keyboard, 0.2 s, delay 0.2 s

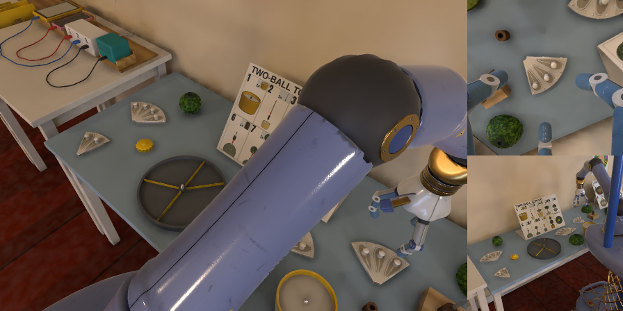R 366 558 321, -2 100 -1, 21 1 98, 85, tips 0 -56 147, 41 24 147, -41 24 147. Base. Camera 743, 3 74 68, 100 -4 0

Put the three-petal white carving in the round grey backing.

> d8 f34 w4 e2 x33 thumb 0 8 0 index -7 -3 0 middle 7 -3 0
